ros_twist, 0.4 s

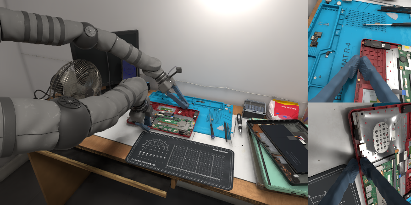R 563 292 22, 24 38 -89, 49 75 45, 4. L 774 405 32, 60 -39 -70, -54 -84 0, 0. Camera 441 -439 568, 18 85 -50, 98 -20 1

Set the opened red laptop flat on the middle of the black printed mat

right_twist: {linear: {x: 0.000, y: -0.009, z: 0.054}, angular: {x: 0.00, y: 0.00, z: 0.00}}
right_gripper: {position: 0.000}
left_twist: {linear: {x: 0.000, y: -0.008, z: 0.053}, angular: {x: 0.00, y: 0.00, z: 0.00}}
left_gripper: {position: 0.000}
